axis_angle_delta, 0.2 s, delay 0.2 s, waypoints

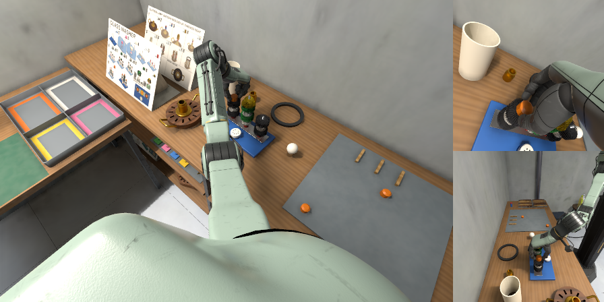R 629 494 157, 0 0 -100, 96 -27 0, 28, tips 17 31 149, 31 80 150, 8 77 149, -13 50 71. Base. Camera 83 48 767, 42 38 -82, 67 -74 0

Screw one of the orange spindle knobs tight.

position: 0.0 -0.2 0.0; rotation: 0.00 0.01 1.00 35.2; gripper: 3.5; thumb: 0.1 -0.3 0.0; index: 0.0 0.2 0.0; middle: 0.0 0.5 0.0; ring: 0.0 0.0 0.0
base: 0.0 0.0 0.0
